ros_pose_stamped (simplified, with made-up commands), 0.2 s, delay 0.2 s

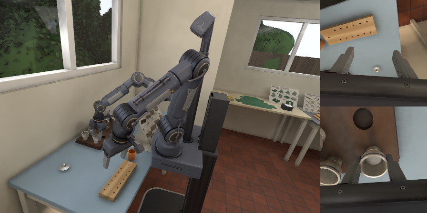R 564 70 62, 4 14 -99, -97 25 0, 45. L 239 440 265, 23 -11 -97, 43 90 0, 71. Base. Camera -5 917 721, 17 -91 -37, -97 -23 11
right_pose: {position: {x: 0.5640, y: 0.0701, z: 0.0619}, orientation: {x: -0.610, y: 0.789, z: 0.042, w: 0.057}}
right_gripper: {position: 0.0448}
left_pose: {position: {x: 0.2388, y: 0.4402, z: 0.2648}, orientation: {x: 0.218, y: 0.967, z: -0.029, w: 0.126}}
left_gripper: {position: 0.0714}
base: {forward: 0.0000, left: 0.0000, turn_left: 0.000}

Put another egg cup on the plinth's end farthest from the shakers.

right_pose: {position: {x: 0.5635, y: 0.0699, z: 0.0643}, orientation: {x: -0.610, y: 0.789, z: 0.042, w: 0.057}}
right_gripper: {position: 0.0657}
left_pose: {position: {x: 0.2389, y: 0.4402, z: 0.2647}, orientation: {x: 0.218, y: 0.967, z: -0.028, w: 0.126}}
